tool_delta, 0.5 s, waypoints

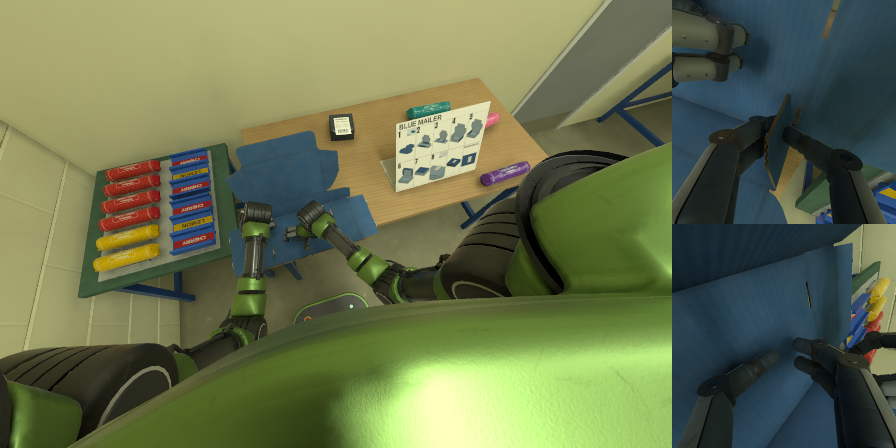R -182 868 323, -68 73 -2, -73 -68 -3, 16, tips 0 -15 144, 12 18 147, -12 18 147. L -280 841 363, 11 93 36, -89 26 -39, 0, tips 0 6 141, 12 -8 145, -12 -9 144. Base. Camera 893, 0 91 41, 100 0 0

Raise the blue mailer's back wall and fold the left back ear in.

R501491508500501500537t500463505i500500499m500500499 L504483514495511459500t500487494i500515492m500512495 B500500500
